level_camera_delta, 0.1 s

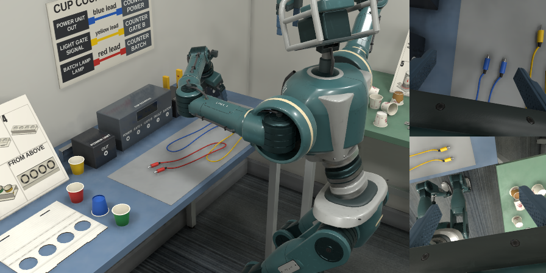R 291 586 1846, 0 100 0, 58 0 82, 110. L 15 823 1799, 21 89 42, 75 13 -64, 110. Base. Camera 940, -1 49 87, 100 2 0

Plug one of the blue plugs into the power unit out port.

R500500500 L495499483489500499500 B500500500
